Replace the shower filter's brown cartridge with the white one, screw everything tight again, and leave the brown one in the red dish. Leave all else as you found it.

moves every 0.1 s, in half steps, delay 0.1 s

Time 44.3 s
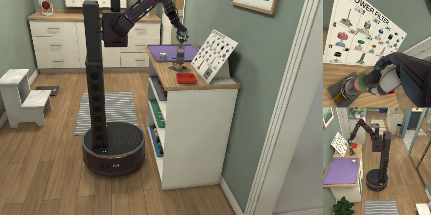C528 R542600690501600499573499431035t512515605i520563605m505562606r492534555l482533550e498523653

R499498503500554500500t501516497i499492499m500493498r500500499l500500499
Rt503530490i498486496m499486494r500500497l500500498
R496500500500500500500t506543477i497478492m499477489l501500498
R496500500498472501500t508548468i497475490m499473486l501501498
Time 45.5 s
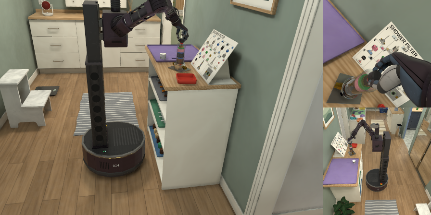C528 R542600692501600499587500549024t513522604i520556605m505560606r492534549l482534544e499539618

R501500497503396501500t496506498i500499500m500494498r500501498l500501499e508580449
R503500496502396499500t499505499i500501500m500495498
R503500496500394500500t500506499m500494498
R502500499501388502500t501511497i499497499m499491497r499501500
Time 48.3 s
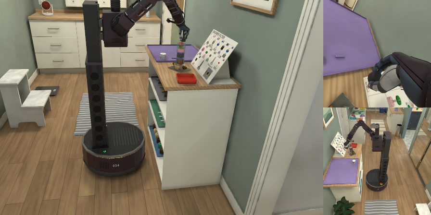C528 R547606721506600493571501570025t512521605i520557605m505560606r492536547l482535543e498523660

R515554583499564494500t500507498e519546608
R518566598500540496500m500494498e546584582
R518576602501516497500t500509498i500498500m500492498e562614557
R521582603t500514497i500496499m500490497e560634554
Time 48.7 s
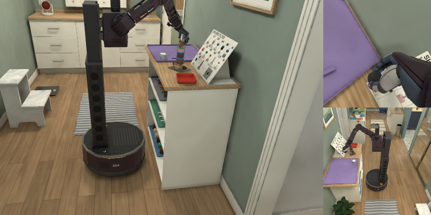C528 R550618738506599490589499547025t512521604i520557605m505560606r492535548l482535544e505537678

R521586603t501519495i499493498m500488496r500501499e545646555
R517592600t501517495i499494498e526656559
R513594589t501515496i499496499m500490497l500500499e505654559
R508588564t500512497i499498499m500491497e492632551
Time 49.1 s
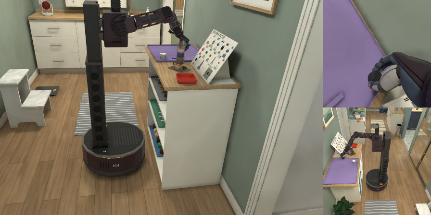C528 R554636758506599490589499546024t512522604i520556605m505560606r492536547l481535543e511567690

R504574539t500511497m500492497
R500552516t500510498e490564515
R499532503t500506499i500498500m500495499e497538502
R500514496502498499500t500502500i500499500m500499500e504522491
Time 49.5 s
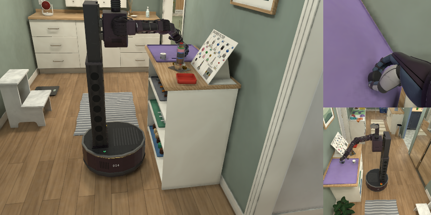C528 R555647763506599490589499546025t512521605i520556605m505560606r492536547l481535543e509582695

R499504498500496500500t500499500i500502500m500502500e502512492
Rt500497500i500504500m500504500
Rt500493500i500507500m500506500r500500501l500500501
R497500499t500492500i500508501m500506500r500498503l501498502
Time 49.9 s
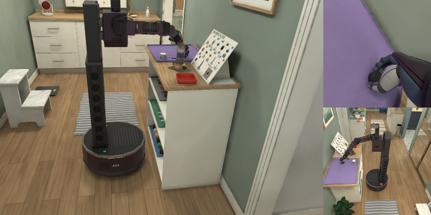C528 R555648763506599490588499548032t512518605i520560605m505564606r492536547l481535543e509583694

Rt500494500m500503500r500499503l501498504
Ri500503500m500500499r500498505l500499503
Rr500499503l500501504
R498490501r500500502l500500504
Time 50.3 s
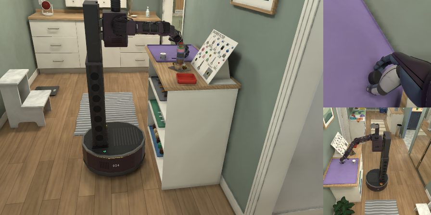C528 R555648763506599490588499548041t512512605i520566605m505566605r492534552l482533547e510583694

R497478499t500498500i500502500m500502500r500500502e505498488
R495448487t500497500i500504500m500504500e517490465
R491418468502502499500t500498500i500503500m500502500r500500502e530478442
R488400438503510501500t500493500i500507500m500507500r500500502e536470413
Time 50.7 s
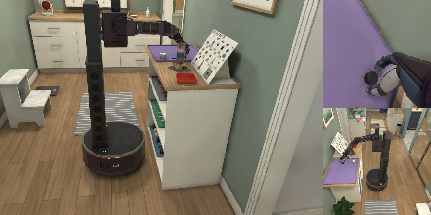C528 R554639760507599491588499547046t512510605i520569605m505569605r492534554l482533550e513581688

R482400411504516500500t501498500i500502500m500502500
R481410392505522502500t501490500i500510500m500510500e526412391
R479422384505524504500t500497500i500502500m500502500e510380398
R477428377505528504500t500488500i500512500m500512500e494376398
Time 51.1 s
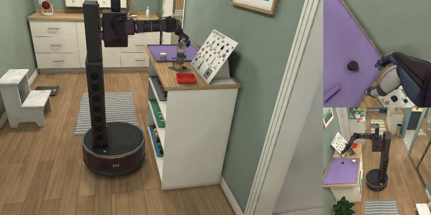C528 R551619737505600495594497533061t513503605i520576605m505576605r492534555l482533550e518565667

R475430377505528504500t500494500i500505500m500503500e478382403
R474434372505528504500t500490499i500510499m500511500e467396399
R472438369505528504500e455408395
R472442371505526504500m500506500e452434389
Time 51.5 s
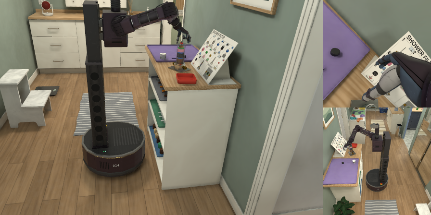C528 R546608715503600498598497517080t512493604i520586605m505586606r492534555l482533550e512545646

R474440375503522505500e447450390
R478450395500514504500e446458407
R483464420499508503500e454472430
R488480454e471486457
